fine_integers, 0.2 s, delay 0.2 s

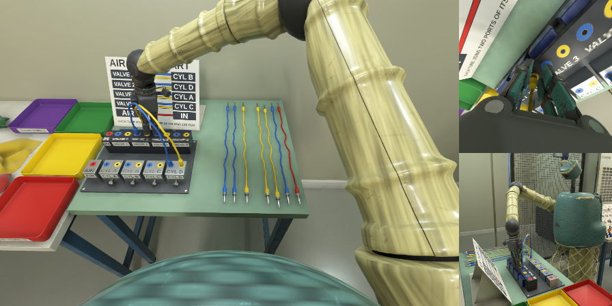R 706 305 926, -8 16 -98, -91 -42 0, 20. Camera 128 1 1454, 65 1 -76, 2 -100 0
70568,30457,92599,-25628,16308,2308,2046

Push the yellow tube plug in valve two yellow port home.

70546,30452,92575,-25609,16318,2287,2360
